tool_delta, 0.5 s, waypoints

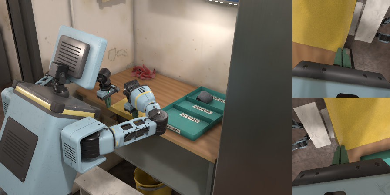R -59 947 1518, 8 99 9, 66 -13 74, 2. L -229 946 1665, 8 99 9, -66 12 -74, 2. Base. Camera 969, 0 47 88, 100 0 0

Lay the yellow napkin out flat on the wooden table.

R501491495499500500498 L500508495501500500498 B500500500
